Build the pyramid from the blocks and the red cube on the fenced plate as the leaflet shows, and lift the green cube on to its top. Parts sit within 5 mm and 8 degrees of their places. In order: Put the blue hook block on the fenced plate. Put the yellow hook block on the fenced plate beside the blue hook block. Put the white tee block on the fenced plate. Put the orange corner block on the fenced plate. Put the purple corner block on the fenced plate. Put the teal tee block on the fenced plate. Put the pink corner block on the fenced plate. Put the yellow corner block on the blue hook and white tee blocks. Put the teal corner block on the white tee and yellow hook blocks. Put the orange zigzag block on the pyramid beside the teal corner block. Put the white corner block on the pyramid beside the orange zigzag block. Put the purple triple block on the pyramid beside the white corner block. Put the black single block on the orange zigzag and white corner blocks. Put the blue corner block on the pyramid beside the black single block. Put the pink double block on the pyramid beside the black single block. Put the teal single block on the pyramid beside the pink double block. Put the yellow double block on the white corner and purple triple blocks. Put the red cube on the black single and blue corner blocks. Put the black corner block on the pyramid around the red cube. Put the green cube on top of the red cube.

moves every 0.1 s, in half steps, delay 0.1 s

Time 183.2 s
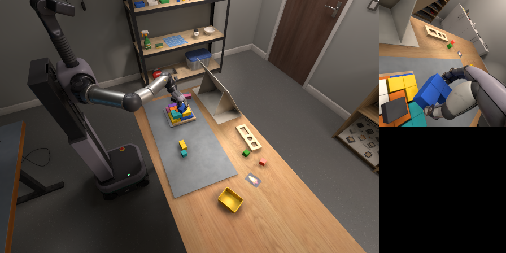C549 R486712476500600500575500434054t513507605i520573605m505573605r491536546e431657424

R509500556500572500500
R506502545498558500500
R504504535498542500500
R501502520498524498500
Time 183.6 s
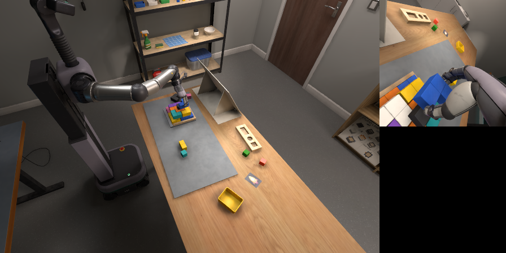C549 R488712485500600500543500410054t513507605i520573605m505573605r491536546e435659443

R499500510500512498500
hold
hold
hold
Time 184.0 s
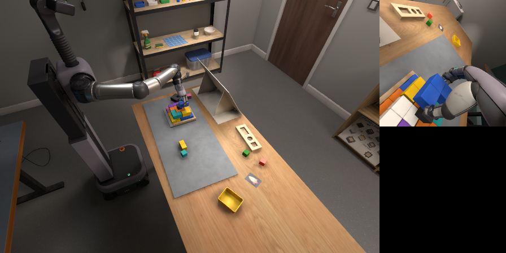C549 R489713487500600500536500407054t513507605i520573605m505573605r491536546e435660449

R494502499502498498500
R492510499
R492522499
R494532499
R498538500
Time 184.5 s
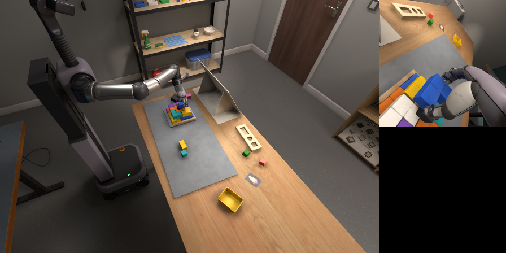C549 R488715487501600501536500407054t513507605i520573605m505573605r491536546e435660448

R498538502e501486510
R498530502e501482510
R498518502
R494508501
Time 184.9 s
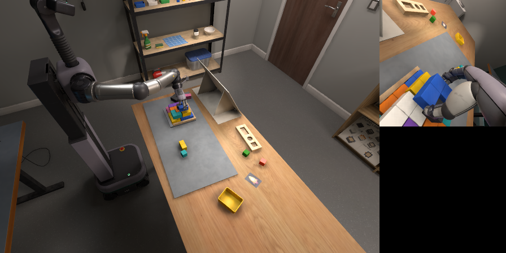C549 R488721487501600501537500407054t513507605i520573605m505573605r491536546e435660449

R492504501502500500500
R490502501
R492502501
hold
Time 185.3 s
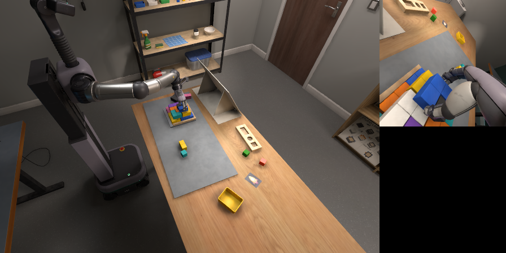C549 R487723487501600501536501407054t513507605i520573605m505573605r491536546e435660449

Rt501529495m501486498
hold
hold
hold
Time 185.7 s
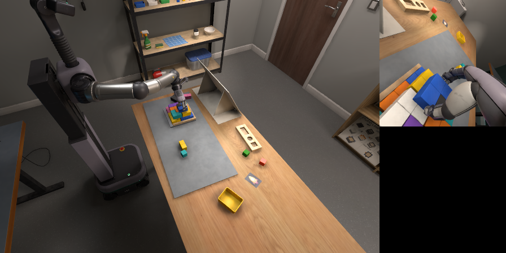C549 R487723487501600502536501407054t512507605i520573605m506573605r491536546e435660449

Rt501515499i499492500m499492499
Rt501500500i499500500m499500500
Rt500499500i500502500m500501500
Rt500498500i500503500m500503500
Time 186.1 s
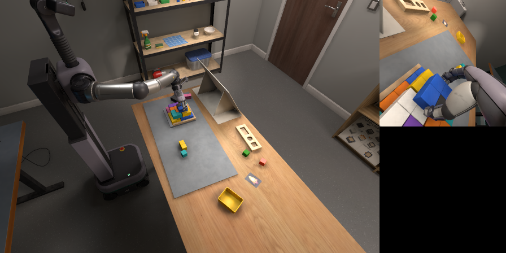C549 R487723487501600502536501407055t512506605i520574605m505574605r491536546e435660449

Rt500497500i500504500m501504500
Rt500492500i500507500m500507500r500499502
Rt501494500i500504500m500504500r501498505
Ri500501500r501498507
R498490502
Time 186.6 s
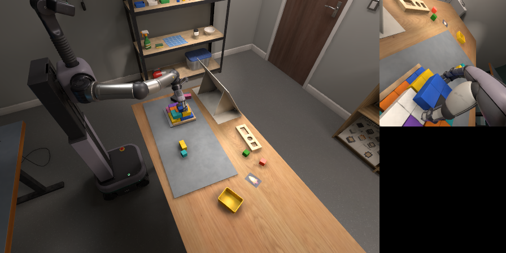C549 R487723487501600502536501407070t512498605i520581606m506581605r491535549e435660449

R498472502t500501500r500500504
R500458514498490500500
R502452533498474500500
R506462559498452500500
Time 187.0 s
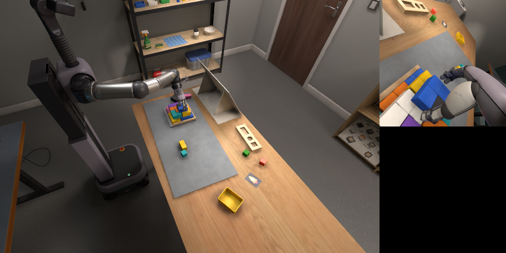C549 R487720487501600501537501407069t513498605i520580606m506581605r492534555e435658449

R510482580500436500500e499490524
R512502590500426500500e499504526
R512518596500422500500
R512524596500422498500
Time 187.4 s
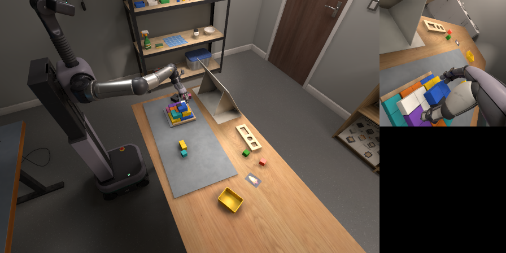C549 R489716499500600501565501424069t513499605i520580606m506581605r492534555e435656453

R512528596500420498500
R512532596500420498500
R512536596498420498500
R512538594500424498500e493532539
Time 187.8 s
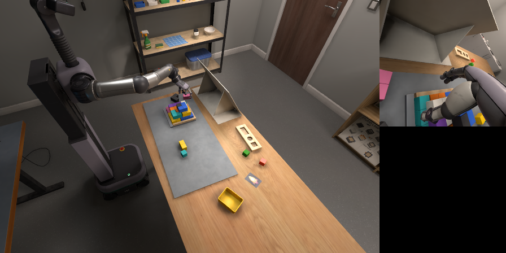C549 R491721515500600501592500461069t513499605i520580606m506581605r492534555e434658458

R513538588500428498500e491534539
R511534574500438498500e491538535
R507528557500452498500
R503518539502468498500
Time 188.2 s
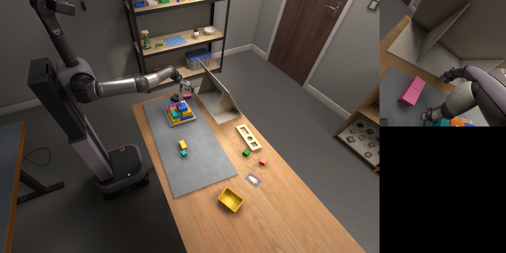C549 R493727530500600500600500502069t513499605i520580606m506581605r492534555e433663466

R501510522
hold
R498500502500498500500
hold
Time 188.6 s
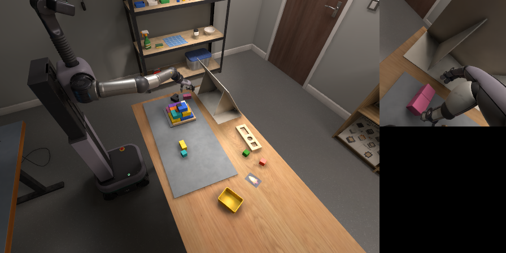C549 R494730535501600500599499516069t513499605i520580606m506581605r492534555e432666468

hold
R498510498
R498524498500500502500
R496540498
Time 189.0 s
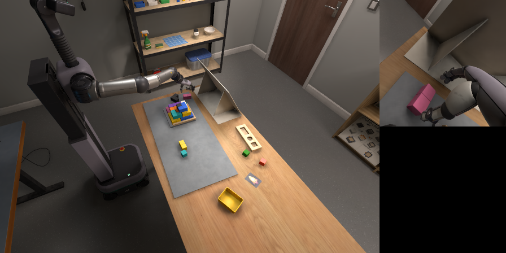C549 R494730535500600500599500517069t513499605i520580606m506581605r492534555e432666468

R496544499
R496542499
R498536500
R498524500
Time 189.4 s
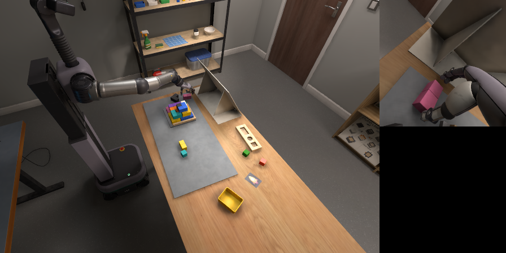C549 R494737534499600500599501517069t513499605i520580606m506581605r492534555e431669470

R498516500
hold
hold
hold
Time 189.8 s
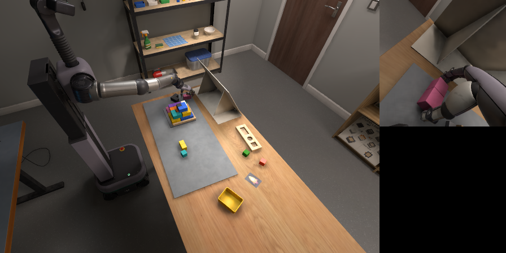C549 R494741534499600500599501517069t513499605i520580606m506581605r492534555e430672471

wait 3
R498496500
hold
hold
R498498500
hold
hold
Rt500508500i500492500m500492500
Rt500512500i500489500m500488500
Rt500511500i500489500m500488500
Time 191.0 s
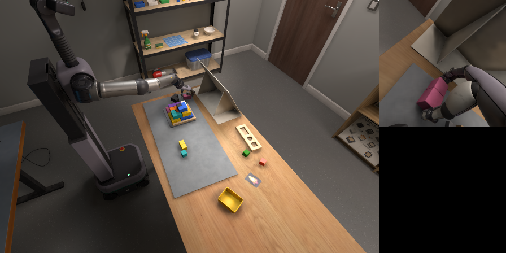C549 R494741534499600500599501517061t513503605i520575606m506576605r492534555e430671471

Rt500499500i500501500m500495500
Rt500510500i499497500
Rt501522498i499492499m499493498r500500498
Rt502531496i499487499m499489498
Rt502528496m499488497r500500497
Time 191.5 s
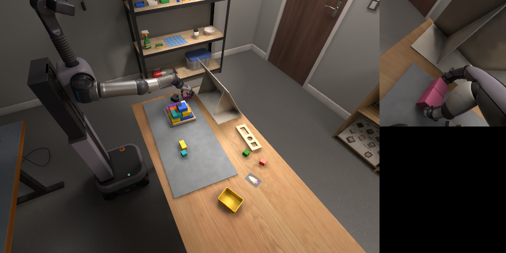C549 R494741534499600500599501517056t513504605i520573606m506572606r492534555e430671471

R498486500t502529495i499485499m500485497
R498468500r500500498
R495442491498506498500r500500498
R489422478498516500500e517454464
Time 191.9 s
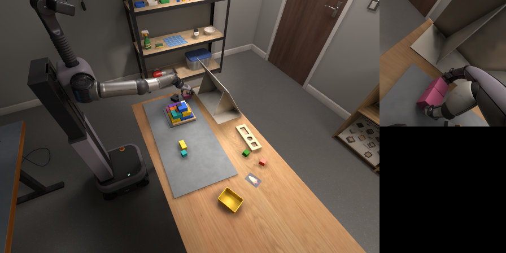C549 R494740534499600500599500517054t513506605i520573605m506572605r492534552e430670471

R480412455500534500500t501529495r500500498
R471418428500556500500
R464426405500572500500r500501498
R459434394500582500500e508456435
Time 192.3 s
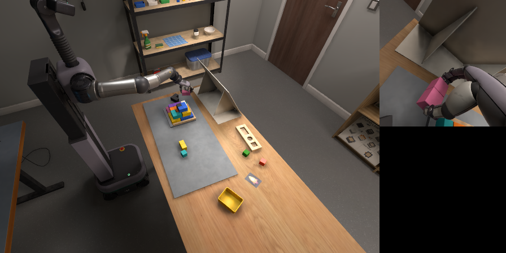C549 R492727528500600500600500501054t513506605i520572605m506572605r492534549e433662463

R458436392498584500500
R456438391498584500500
R458446392498584500500r500501499
R458462392498584502500
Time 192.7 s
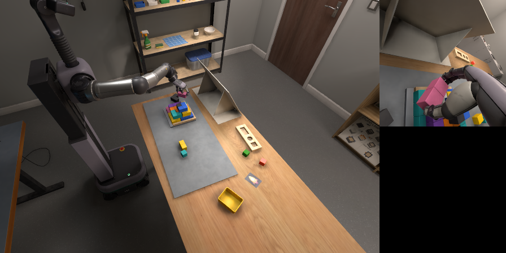C549 R485716510500600500589500455053t513506605i520572605m506572605r492535548e435654452

R457482396498582502500e498494453
R461496400498578502500e497496457
R465504415498568502500e496492465
R473508432498554500500e495482475
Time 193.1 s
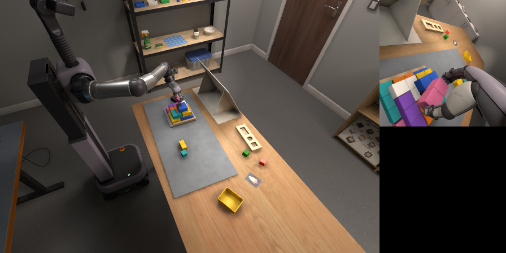C549 R479711492500600500559500419053t513506605i520572605m506572605r492536547e434651444

R480508455500536500500e496480485
R489506476500520500500e497486494
Re500498500
R496500499
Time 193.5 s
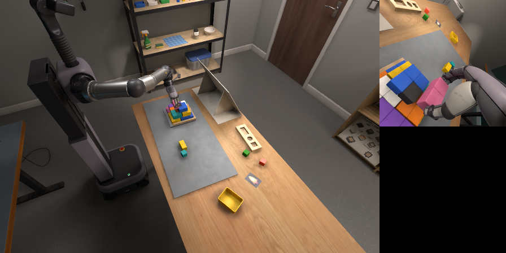C549 R476713482500600500537500407053t513506605i520572605m506572605r492536547e434649440

hold
hold
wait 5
R496504501
R494510501500500498500
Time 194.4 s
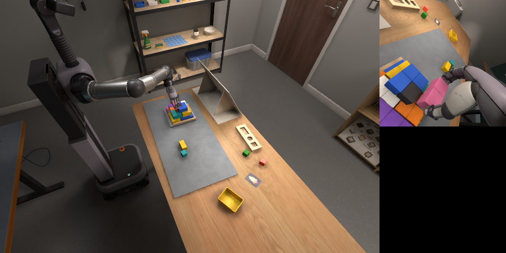C549 R475713482500600500536500407053t513506605i520572605m506572605r492536547e434649440

R492522501
R494532501
R496538501
R498538502
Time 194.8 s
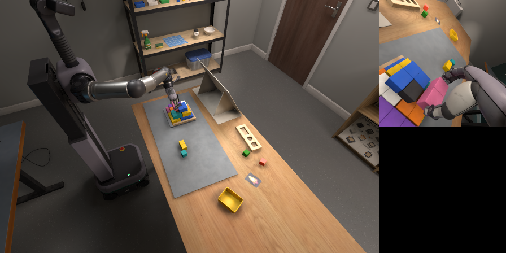C549 R475716482501600500536500407053t513506605i520572605m506572605r492536547e434650440

R498530502
R498520502
R500510502
hold
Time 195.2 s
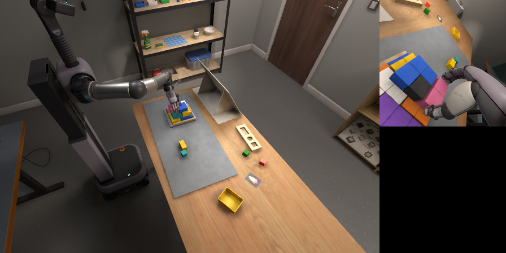C549 R475722482500600500536500407053t513506605i520572605m506572605r492536547e434652441

R500502502
R500502502
hold
hold
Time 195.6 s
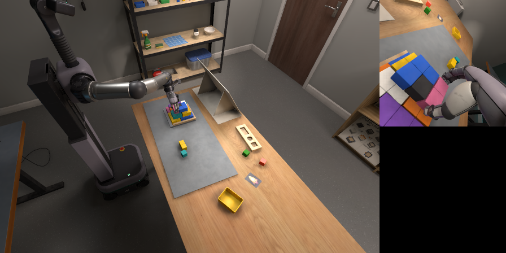C549 R475723482501600500536500407053t513506605i520572605m506572605r492536547e434653442

hold
Rt501515499i500492500m500492499
Rt500499500i500499500m500499500
Rt500499500i500502500m500501500
Rt500498500i500503500m500503500
Rt500498500i500504500m500504500
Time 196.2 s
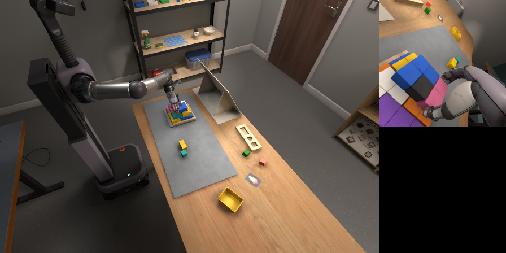C549 R475723482501600500536500407056t512504605i520573605m506573605r492536547e434653442

Rt500495500i500505500m500505500r500499502
Rt500497500i500503500r500499504
Rr500498505
R498488502r500499505
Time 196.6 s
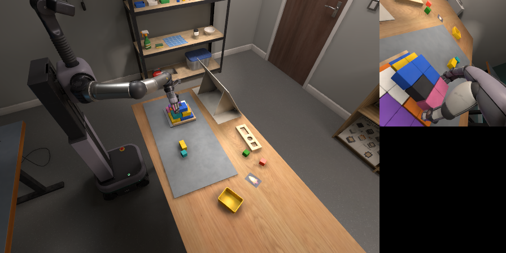C549 R475723482501600500536500407067t512499605i520579605m506579605r492535550e434653442

R498468500r500499504
R502454482500488500500r500500503
R508452453500468500500e485476429
R513466417500446500500e472478389
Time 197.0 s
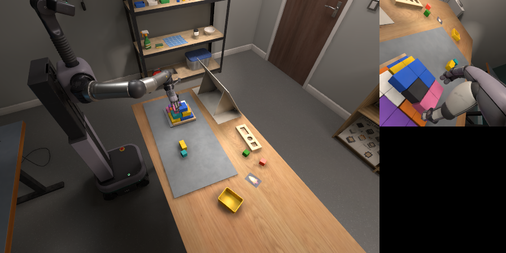C549 R476719481501600500539500408067t512499605i520579605m506579605r492534555e434651441

R518480393500430500500e456492359
R520494380500420500500
R520502378500416500500
R520510378500416500500
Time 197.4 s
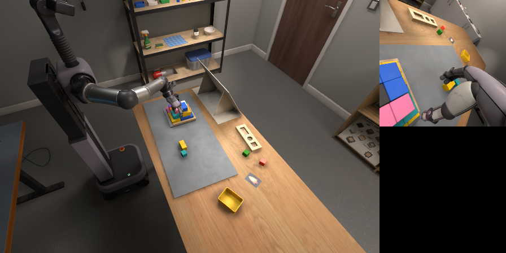C549 R479716463500600501572500430067t512499605i520579605m506579605r492534555e428649420

R520514378498416500500
R520520376498416500500
R520526376498416500500
R520530378500416500500
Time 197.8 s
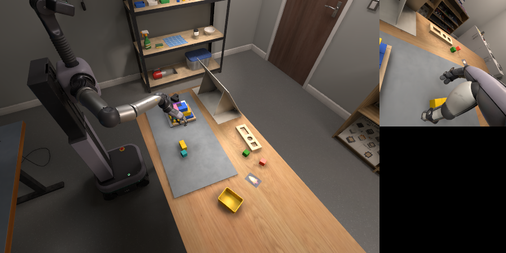C549 R483718442500600500596501473067t512499605i520579605m506579605r492534555e413654397

R521534382500418500500
R521536386500422500500
R520536396498428498500
R519534404498436498500
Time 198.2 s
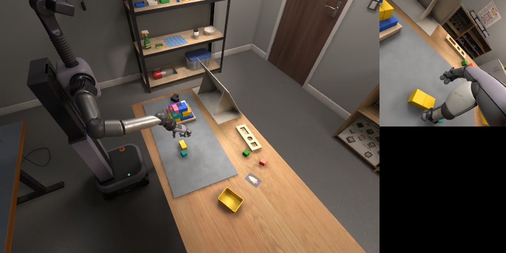C549 R487725422498600501598502519067t512499605i520579605m506579605r492534555e400661387

R516530421498446498500
R514522439500458498500
R509514465500474498500
R504504484500486498500
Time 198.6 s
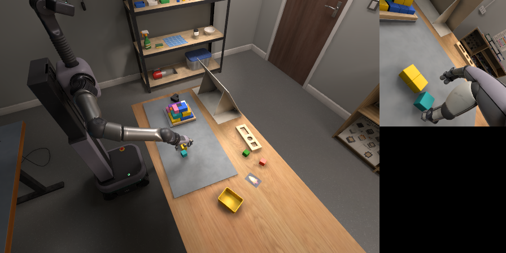C549 R490730409499600500588501548067t512499605i520579605m506579605r492534555e401661388

hold
hold
hold
hold
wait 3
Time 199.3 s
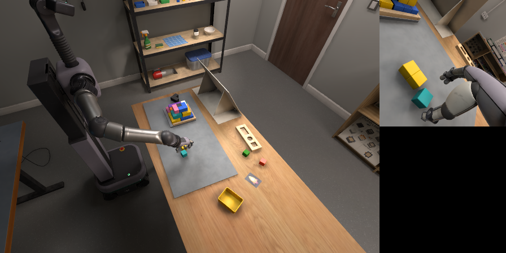C549 R490730408500600500586500551067t512499605i520579605m506579605r492534555e402660389

R499498504
hold
hold
R498498502
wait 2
R498504500t501508500i500492500m499492500
R496512498498500498500t501512500i500488500m499488500
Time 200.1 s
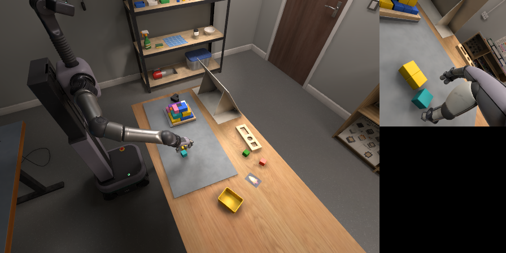C549 R490730408500600500586500551067t512499605i520579605m506579605r492534555e402660389

R496522498t500511500i500489500m500488500
R496526499t500502500i500499500m500499500
R498532502t500511499i500495500m500495499r500500499
R500534502t500499500i500499500m500499500r500500501
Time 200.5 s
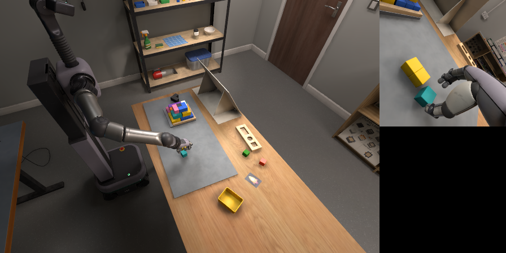C549 R490733407500600500586500551045t513510605i520567605m505568605r492534555e403661389

R498534502t500509499i500493499m500493499r500500499
R500530502t500499500i500499500m500499500r500500501
R498520502
R498512502i500502500
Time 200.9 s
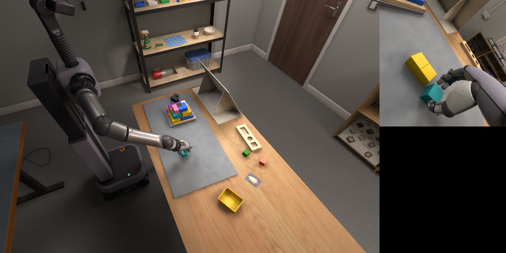C549 R490739408500600500586500551034t513516604i520563605m505563605r492534555e406661391

R498504502
hold
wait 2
Rt500509500i500492500m500492500
Rt500512500i500489500m500489500
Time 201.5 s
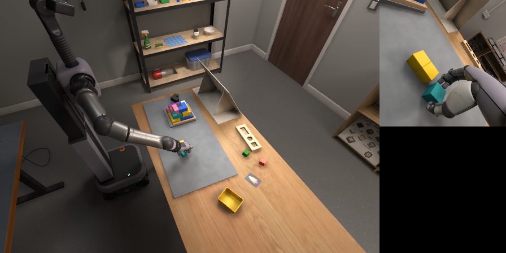C549 R490741407500600500586500551038t513514604i520565605m505565605r492534556e406661392

Rt500512500i500488500m500489500
Rt500502500i500496500m500499500
Rt501511497i499497499m500497498r500500498
Rt502522493i498493497m500493496
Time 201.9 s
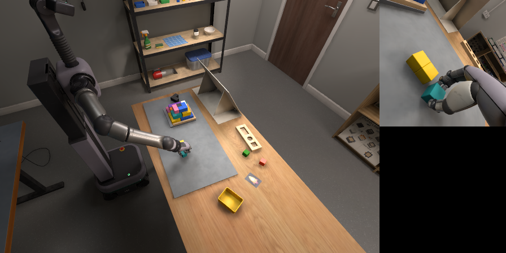C549 R490741408501600500586500551026t512519605i520557606m505557606r492534556e406661392

Rt503528490i498489496m499489495r500500497
Rt503525490
R498488502t503526490i499485496m499486495r500500498
R498472502r500500498
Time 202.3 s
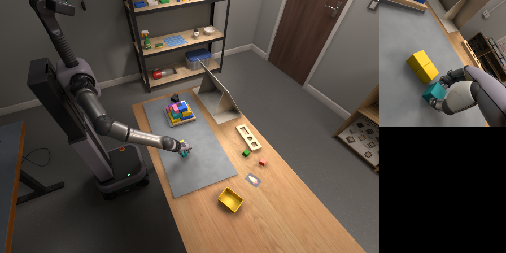C549 R490741407500600500586500551024t513522604i520558605m505558605r492534553e406661392

R497448510r500500498
R495426526500502500500
R489418553t502526490r500500498
R481424586500506500500
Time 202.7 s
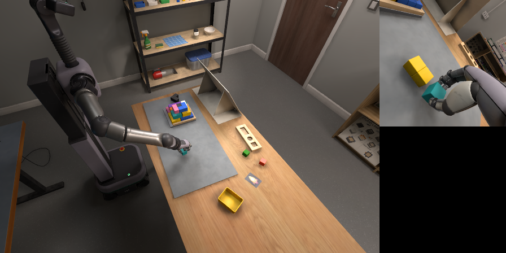C549 R490735409500600500586500551024t513522604i520558605m505558605r492534551e403660389

R475436614500506500500
R473446630500508500500r500501498
R472452636500508500500
R472458636500508500500
